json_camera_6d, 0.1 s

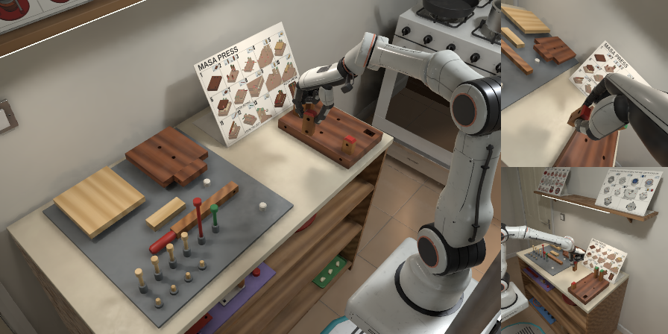R 186 -157 1410, -2 71 71, -87 -37 34, 15, tips 21 43 176, 21 94 178, 9 64 89, -14 60 79, -31 60 72. Base. Camera 1070, 1 -71 -71
{"arm": {"position": [0.186, -0.157, 1.410], "rotation": [-0.500, 0.606, -0.618, -0.866, -0.366, 0.341], "gripper": 0.015, "thumb": [0.021, 0.043, 0.176], "index": [0.021, 0.094, 0.178], "middle": [0.009, 0.064, 0.089], "ring": [-0.014, 0.060, 0.079], "little": [-0.031, 0.060, 0.072]}, "base": [0.000, 0.000, 0.000]}

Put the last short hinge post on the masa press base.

{"arm": {"position": [0.235, -0.171, 1.423], "rotation": [-0.547, 0.589, -0.595, -0.837, -0.390, 0.383], "gripper": 0.000, "thumb": [0.023, 0.066, 0.169], "index": [0.025, 0.071, 0.171], "middle": [0.009, 0.063, 0.089], "ring": [-0.015, 0.061, 0.079], "little": [-0.030, 0.059, 0.072]}, "base": [0.000, 0.000, 0.000]}
